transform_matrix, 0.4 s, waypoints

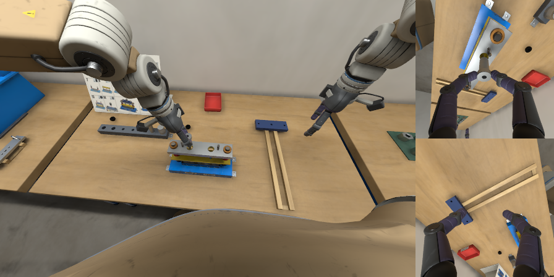R 329 -402 235, 0 0 -100, -71 70 0, 69, tips 0 -43 146, 0 42 147. L 356 17 219, 7 -26 -96, 96 27 0, 22, tips 0 18 146, 0 -20 146. Base. Head -9 56. Camera 89 -13 597, 55 -8 -83, -15 -99 0
right matrix: -0.705 -0.709 0.002 0.329 -0.709 0.705 0.002 -0.402 -0.003 -0.001 -1.000 0.235; gripper: 0.069; thumb: 0.000 -0.043 0.146; index: 0.000 0.042 0.147
left matrix: -0.262 0.962 0.073 0.356 0.927 0.272 -0.260 0.017 -0.270 -0.001 -0.963 0.219; gripper: 0.022; thumb: 0.000 0.018 0.146; index: 0.000 -0.020 0.146
base: 0.000 0.000 0.000
head: -0.152 0.983

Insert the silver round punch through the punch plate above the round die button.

right matrix: -0.705 -0.709 0.002 0.329 -0.709 0.705 0.001 -0.402 -0.003 -0.001 -1.000 0.235; gripper: 0.068; thumb: 0.000 -0.044 0.146
left matrix: -0.262 0.962 0.073 0.356 0.926 0.272 -0.260 0.017 -0.270 -0.001 -0.963 0.186; gripper: 0.007; thumb: 0.000 0.002 0.139; index: 0.000 0.005 0.136
